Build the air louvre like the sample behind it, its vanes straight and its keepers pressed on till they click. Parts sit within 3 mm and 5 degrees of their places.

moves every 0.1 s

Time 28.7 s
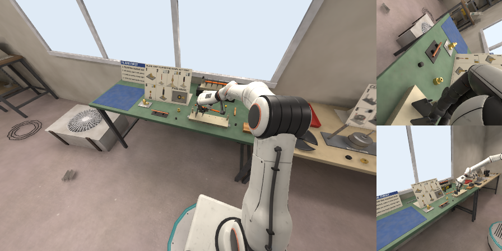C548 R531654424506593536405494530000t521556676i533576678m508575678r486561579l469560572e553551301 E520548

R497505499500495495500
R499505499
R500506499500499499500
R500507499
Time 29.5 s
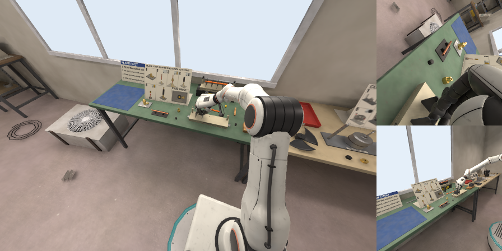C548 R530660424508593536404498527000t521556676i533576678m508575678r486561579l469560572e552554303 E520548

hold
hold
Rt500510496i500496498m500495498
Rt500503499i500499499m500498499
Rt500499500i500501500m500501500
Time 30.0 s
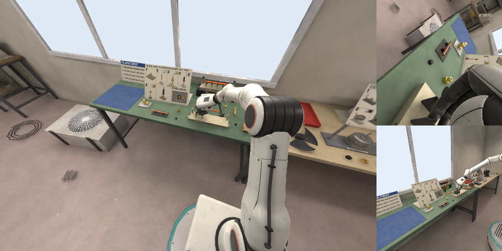C548 R530660424508593537404498527000t521556676i533576677m509575678r486561579l469560572e552553303 E520548

Rt500499500i499501500
Rt500498500i500502500m500502500
Rt500498500i500503500m500503500
Rt500495500i500505500m500507500r500499502l500499502
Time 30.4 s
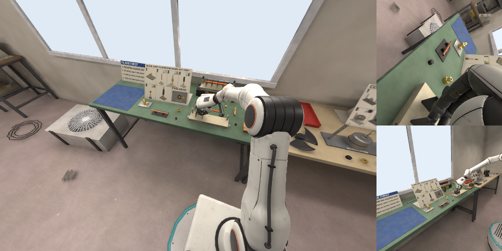C548 R530660424508593536404498527003t521554676i533578677m509577678r486561579l469560572e552553303 E520548

Rt500496500i500505500
Rm500504500r500497508l501497507
Ri501502501r500498505l501499504
R501496499r500499503l501498507
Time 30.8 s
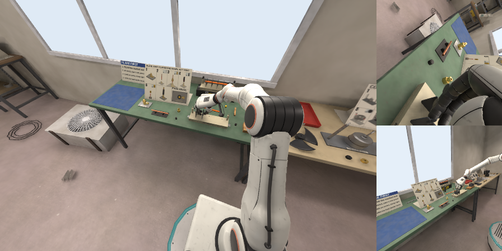C548 R530660424508593536404498527013t521549676i533584677m509584678r486558585l469557577e552553303 E520548

R502485499r500498505l501499506
R507472497l501498504
R522469492r500499504l501500502
R538475487499500500500r500500503l500500501
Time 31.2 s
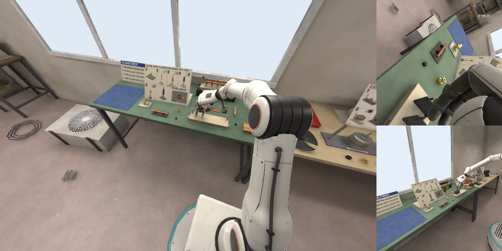C548 R535651422508593537404498527013t521549676i534584678m509584678r486556591l470555584e554550299 E520548

R548484485r500501502
R550490484499501500500
R551494484
R552495484r499500501
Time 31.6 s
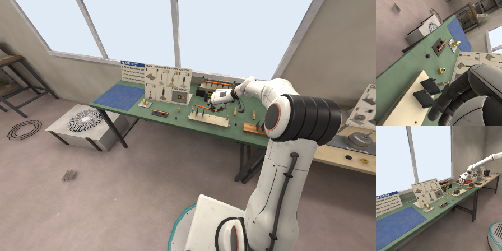C548 R552646417508593537404498527013t521549676i534584678m509584678r486557593l469555584e560547294 E520548

R551497483
R552499483498501499500
R552499483
R552500484
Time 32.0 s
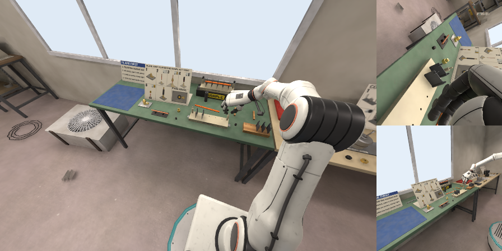C548 R574645410508593536404498528013t521549676i534584678m509584678r486557594l469555584e568547292 E520548

R550500484499501499500
R549501484
R547500485499501499500
R546501485
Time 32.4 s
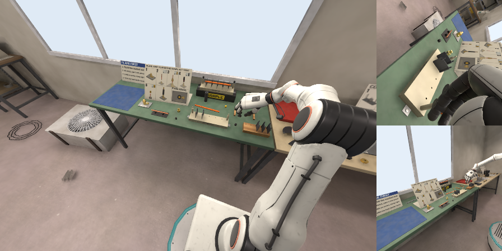C548 R598644402509593536404499529013t521549676i534584678m509584678r485557594l469555584e575549291 E520548

R544501486
R543501486499501499500
R541501487
R538501488
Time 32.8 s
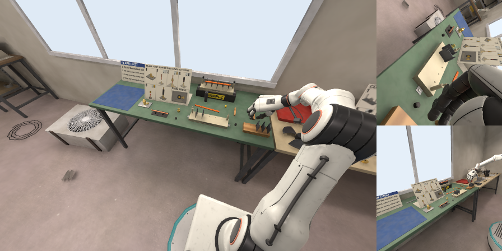C548 R616645396510593535404499529013t521549676i534584678m509584678r485557594l469555584e583552290 E520548

R530504490
R521507492
R510505496
hold
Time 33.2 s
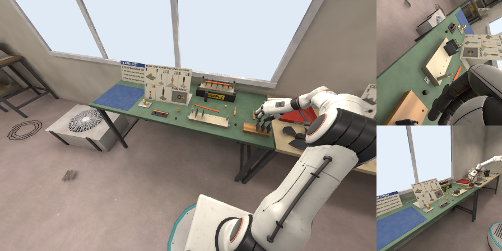C548 R626647393510593534404499529013t521549676i534584678m509584678r485557594l469555584e588556291 E520548

hold
hold
R500499499
hold
R500505499
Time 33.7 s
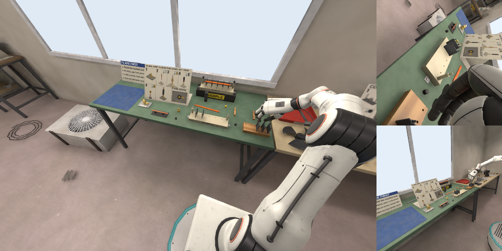C548 R626647393510593534404500529013t521549676i534584678m509584678r485557594l469555584e588556291 E520548

R501515499
R501521499
R500520499
R499516499
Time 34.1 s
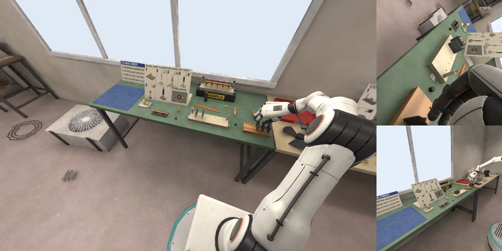C548 R626654393510593534404500529013t521549676i534584678m509584678r485557594l469555584e589558292 E520548

R498515499
R498511500
hold
hold
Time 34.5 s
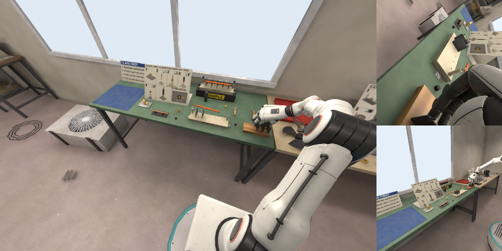C548 R626660393510593534404500530013t521549676i534584678m509584678r485557594l469555584e590559293 E520548

hold
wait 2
R499499499
hold
hold
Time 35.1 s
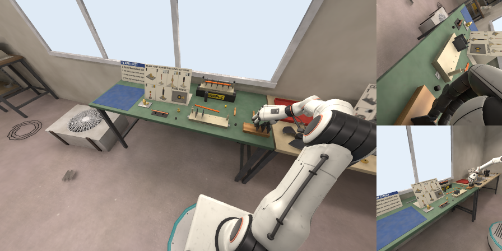C548 R626660393510593534404500529013t521549676i534584678m509584678r485557594l469555584e590559293 E520548

R499499499
hold
Rt500502501i500496500m500497500
Rt500504501i500494500m500495500
Rt500505500i500494500m500495500
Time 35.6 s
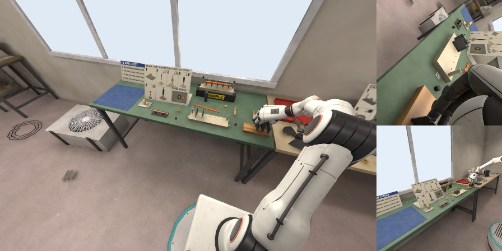C548 R625660393510593534404500529007t521552677i534580679m509580678r485557594l469555584e590559293 E520548

Rt500506500i500494500m500495500
Rt500506500i500494500m500495500
Rt500505500m500495500
Rt501506497i499496498m500498498r500501499
